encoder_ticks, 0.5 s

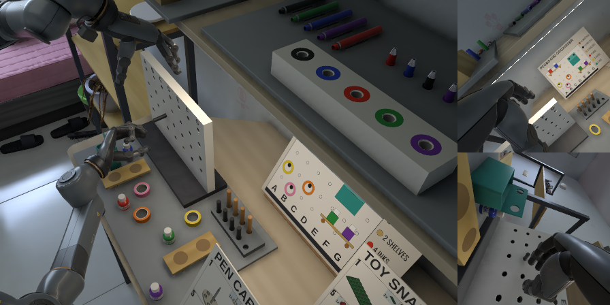R joints 43 34 -72 94 -58 -37 48, 610 78 141, 98 -2 -22, 10 94 34, 27, tips 17 25 123, 26 69 125, 6 69 124, -13 40 67. L joints 97 32 -53 83 63 -99 65, 630 -37 432, 0 0 -100, -100 0 0, 96, tips 17 13 122, 29 -106 123, 6 -107 125, -18 -107 121. Torso joints 730. Camera 476 -727 921, 30 62 -73, 90 -44 0
2534,2439,1229,3119,1383,1624,2591,27,17,25,123,26,69,125,6,69,124,-13,40,67,3150,2410,1443,2997,2763,918,2787,96,17,13,122,29,-106,123,6,-107,125,-18,-107,121,730

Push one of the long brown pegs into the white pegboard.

2490,2534,1279,3254,1635,1529,2549,27,17,25,123,26,69,124,6,69,125,-13,40,67,3150,2410,1442,2997,2762,918,2787,96,17,13,122,29,-106,123,6,-107,125,-18,-107,121,730
